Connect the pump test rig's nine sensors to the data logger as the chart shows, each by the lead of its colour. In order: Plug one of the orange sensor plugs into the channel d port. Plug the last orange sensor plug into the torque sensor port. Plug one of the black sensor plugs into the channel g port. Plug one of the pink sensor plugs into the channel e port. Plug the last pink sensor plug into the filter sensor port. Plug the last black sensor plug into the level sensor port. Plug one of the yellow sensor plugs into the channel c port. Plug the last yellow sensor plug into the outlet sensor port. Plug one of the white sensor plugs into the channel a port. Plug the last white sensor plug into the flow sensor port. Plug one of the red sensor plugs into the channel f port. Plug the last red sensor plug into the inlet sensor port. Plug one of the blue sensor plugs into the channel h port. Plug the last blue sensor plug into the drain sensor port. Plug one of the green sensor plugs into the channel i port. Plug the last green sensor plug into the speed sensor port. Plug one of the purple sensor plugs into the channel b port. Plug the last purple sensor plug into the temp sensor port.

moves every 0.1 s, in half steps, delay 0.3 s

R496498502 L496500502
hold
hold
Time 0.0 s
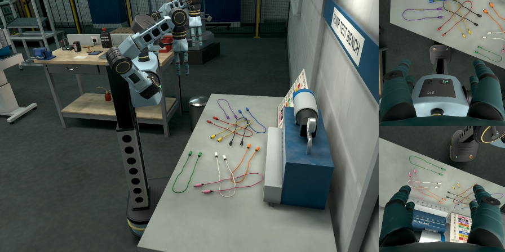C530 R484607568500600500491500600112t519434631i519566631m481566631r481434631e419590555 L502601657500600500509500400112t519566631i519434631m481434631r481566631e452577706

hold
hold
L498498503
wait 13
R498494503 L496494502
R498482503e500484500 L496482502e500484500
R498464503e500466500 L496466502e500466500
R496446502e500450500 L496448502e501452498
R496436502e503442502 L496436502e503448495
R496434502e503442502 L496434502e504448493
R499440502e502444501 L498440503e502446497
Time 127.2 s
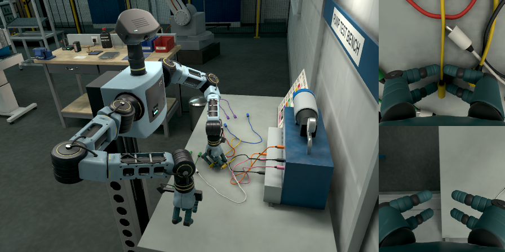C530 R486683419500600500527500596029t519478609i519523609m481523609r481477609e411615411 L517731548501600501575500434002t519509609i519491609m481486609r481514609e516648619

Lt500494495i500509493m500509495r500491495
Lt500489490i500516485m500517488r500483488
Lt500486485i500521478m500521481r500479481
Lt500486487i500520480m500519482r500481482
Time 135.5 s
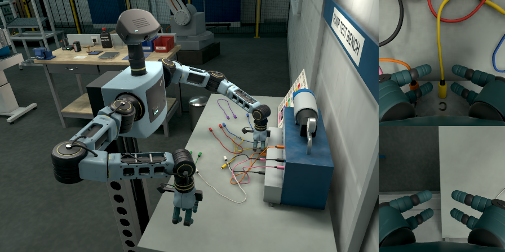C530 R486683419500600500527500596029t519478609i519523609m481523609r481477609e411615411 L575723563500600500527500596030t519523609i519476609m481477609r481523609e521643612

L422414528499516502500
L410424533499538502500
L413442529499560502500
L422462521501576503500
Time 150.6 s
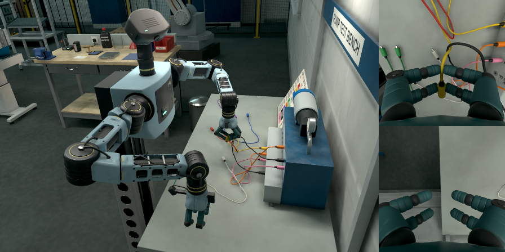C530 R495683416500600500527500596029t519478609i519523609m481523609r481477609e420615408 L536696556500600500598500479000t519508608i519492608m481488608r481512608e522632631

L543472545500420500500
L546476544498420499500
L547480542498418499500
L551486543498418499500
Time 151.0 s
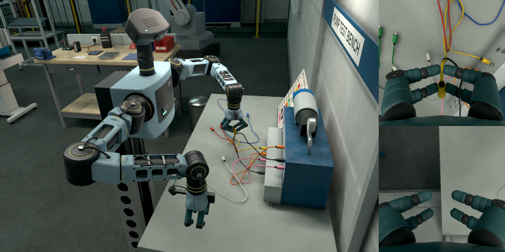C530 R495683416500600500527500596029t519478609i519523609m481523609r481477609e420615408 L544690563500600499597500525000t519508608i519492608m481488608r481512608e519628636

L554492542500418500500
L561498539500420500500
L569504537501420498500
L584510527499422497500
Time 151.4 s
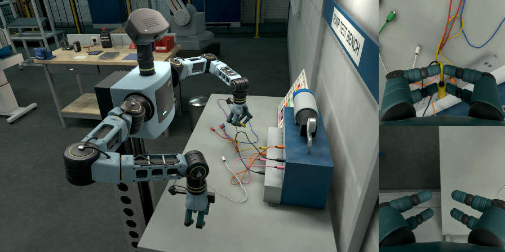C530 R495683416500600500527500596029t519478609i519523609m481523609r481477609e420615408 L552688570501600498575501566000t519508608i519492608m481488608r481512608e516627638

L600516520499426497500e531506467
L618522506499448497500
L627524495
L615522487
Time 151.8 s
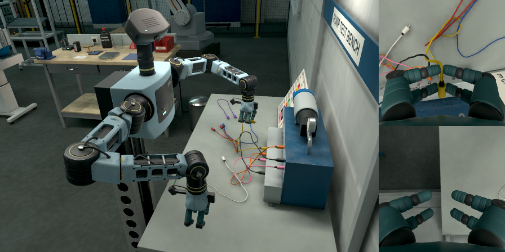C530 R495683416500600500527500596029t519478609i519523609m481523609r481477609e420615408 L565689575501600499539501592000t519508608i519492608m481488608r481512608e518628636

L589516484
L554508488500500496500
hold
hold
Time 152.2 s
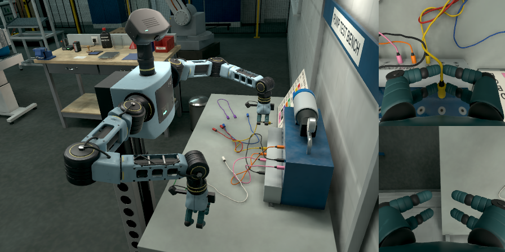C530 R495683416500600500527500596029t519478609i519523609m481523609r481477609e420615408 L585693574501600499527501596000t519508608i519492608m481488608r481512608e527630625

hold
hold
hold
hold
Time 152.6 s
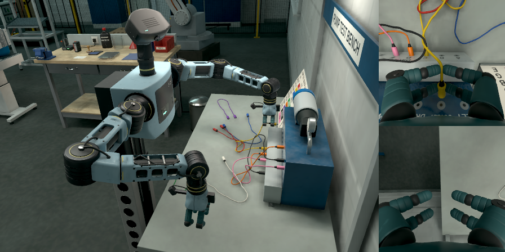C530 R495683416500600500527500596029t519478609i519523609m481523609r481477609e420615408 L588693573502600499527500596000t519508608i519492608m481488608r481512608e528631623

L514500497
L526500492500502500500
L531500491
L528498491
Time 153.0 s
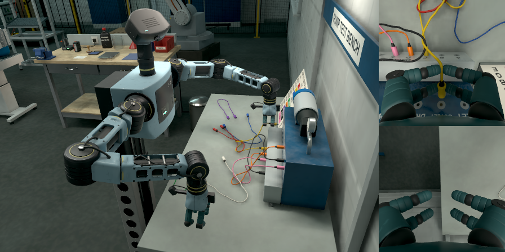C530 R495683416500600500527500596029t519478609i519523609m481523609r481477609e420615408 L588693573503600499527500596000t519508608i519492608m481488608r481512608e528631623

L523498493
L519498495
L519500495
L521502496
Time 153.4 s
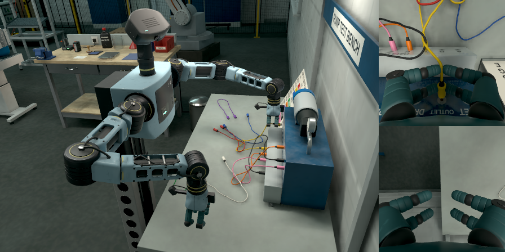C530 R495683416500600500527500596029t519478609i519523609m481523609r481477609e420615408 L594694572502600499527500596000t519508608i519492608m481488608r481512608e531631618

L525502494
L527502493
L526502495
L518500497
